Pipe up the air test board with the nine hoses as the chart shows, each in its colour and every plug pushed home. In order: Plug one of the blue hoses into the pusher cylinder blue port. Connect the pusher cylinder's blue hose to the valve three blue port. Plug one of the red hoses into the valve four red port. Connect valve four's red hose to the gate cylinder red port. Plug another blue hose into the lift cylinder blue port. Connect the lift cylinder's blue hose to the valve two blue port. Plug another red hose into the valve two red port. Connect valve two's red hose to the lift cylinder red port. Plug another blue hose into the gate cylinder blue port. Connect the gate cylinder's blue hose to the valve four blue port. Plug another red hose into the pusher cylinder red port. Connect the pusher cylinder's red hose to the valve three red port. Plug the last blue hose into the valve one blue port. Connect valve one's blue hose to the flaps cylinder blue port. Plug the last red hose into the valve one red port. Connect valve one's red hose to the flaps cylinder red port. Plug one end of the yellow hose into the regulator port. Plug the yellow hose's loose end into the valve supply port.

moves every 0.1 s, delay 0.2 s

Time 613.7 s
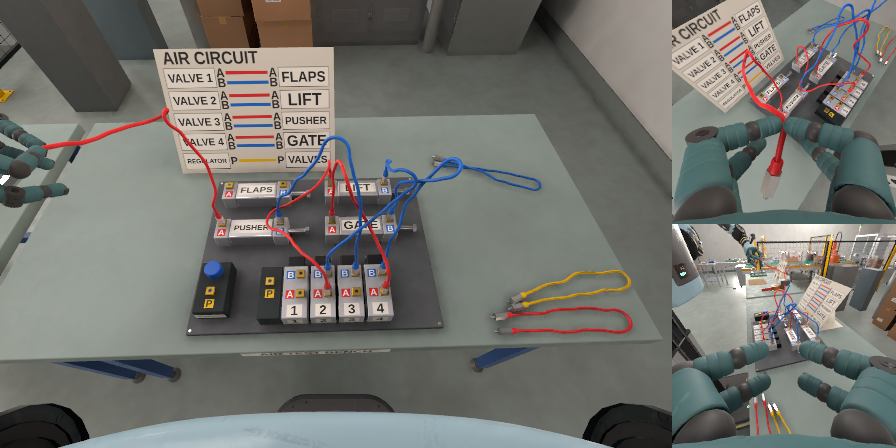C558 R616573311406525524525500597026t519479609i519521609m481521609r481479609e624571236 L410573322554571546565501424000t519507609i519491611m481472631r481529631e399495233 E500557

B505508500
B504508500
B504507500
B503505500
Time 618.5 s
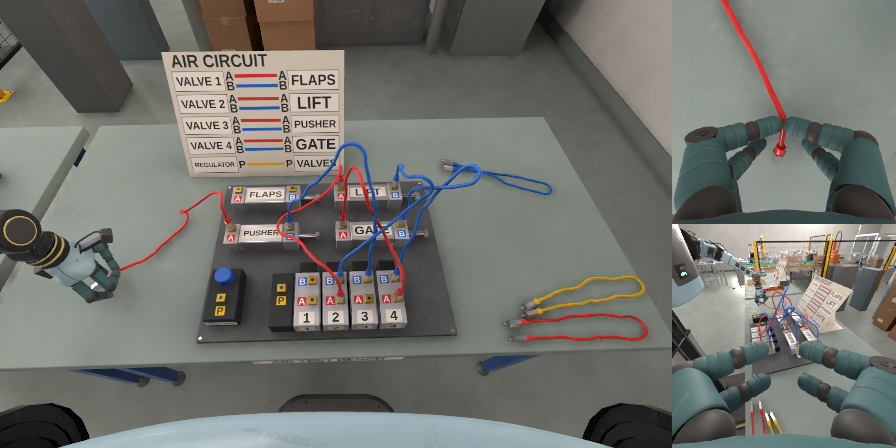C558 R616573311407526524525500597026t519479609i519521609m481521609r481479609e624571236 L382656319513599508552500415000t519507610i519491611m481472631r481529631e374557252 E500557

L500502499499497502500
L500500499
hold
hold
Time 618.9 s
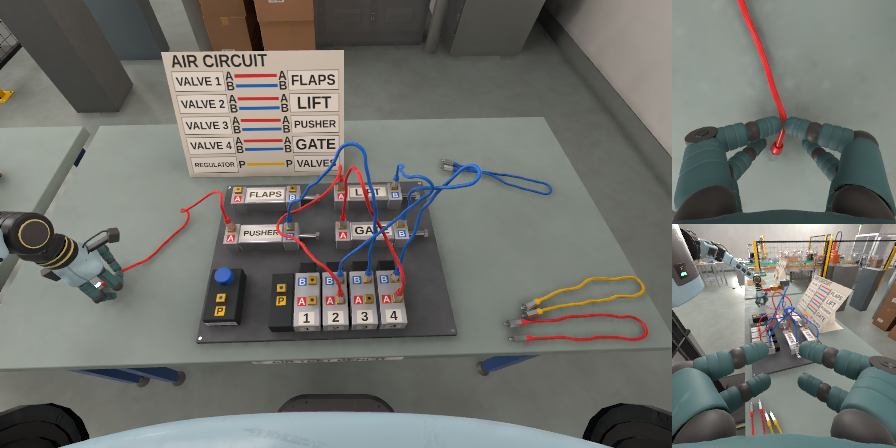C558 R616573311406526524525500597026t519479609i519521609m481521609r481479609e624571235 L382658319508599507559501419000t519507610i519491610m481472631r481529631e374558254 E500557

hold
L500500499500499500500t500516499i500486498m500506484r500494484
L501501499499499501500t500519499i500484498m500505481r500494481
L501502499t500517499i500485497m500503483
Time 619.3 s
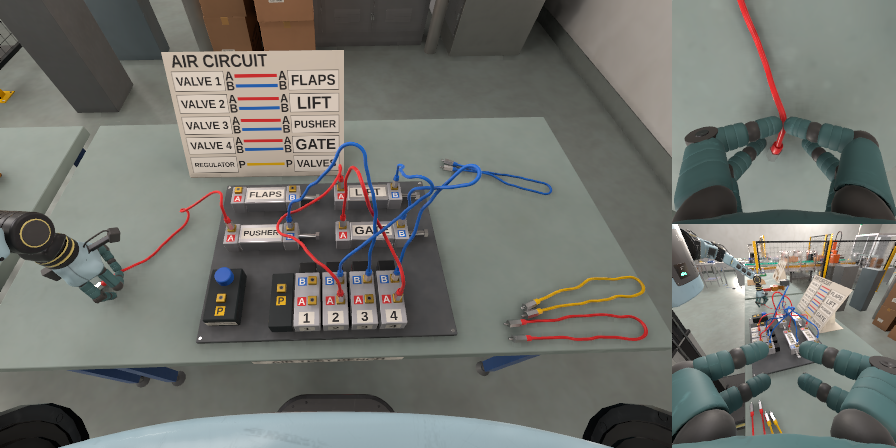C558 R616573311406526524525500597026t519479609i519521609m481521609r481479609e624571235 L382658319508599506559500420000t519507610i519491610m481472631r481529631e374558254 E500557

Lt500504500i500495500m500502489r500498489
L500503499t500497500i500501500
L500505499t500497501i500503501r500499497
L499506499
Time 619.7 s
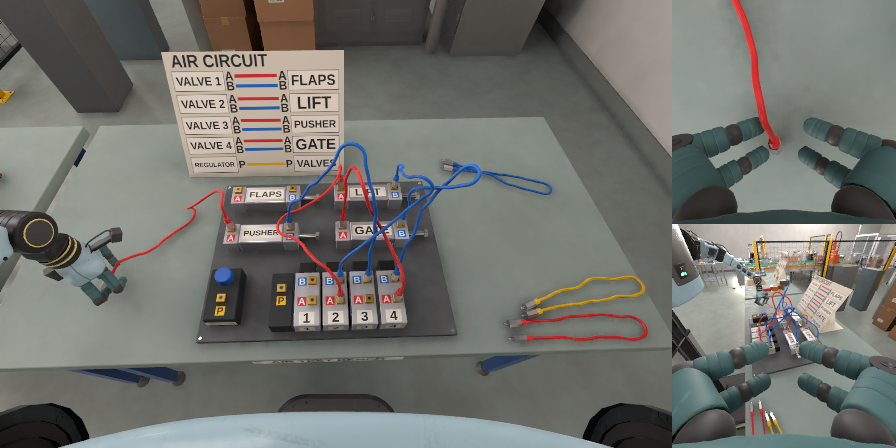C558 R616573311406526524525500597026t519479609i519521609m481521609r481479609e624571236 L382659319507600506560500420032t519524608i519476608m481478612r481522612e375558255 E500557

L499506499
L499506500
L500507500
L500506499
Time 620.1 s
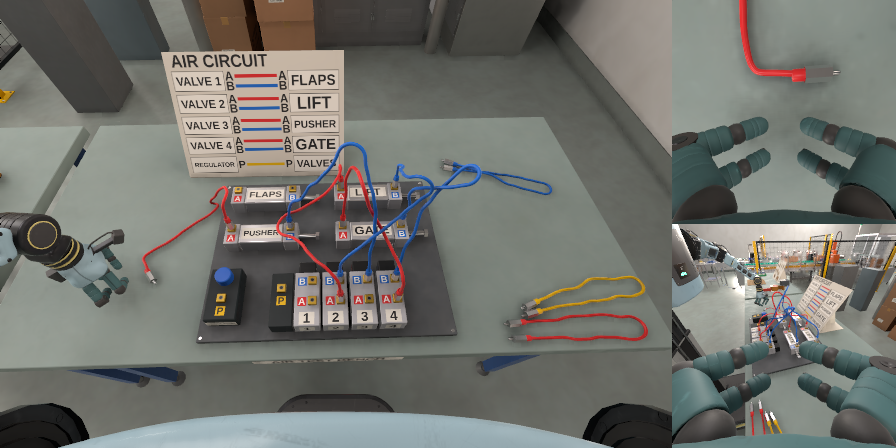C558 R616573311406526524525500597026t519479609i519521609m481521609r481479609e624571236 L382661319507600505560500420026t519521609i519479609m481479609r481521609e375559256 E500557

L500505499
L500503499
L500502499
hold
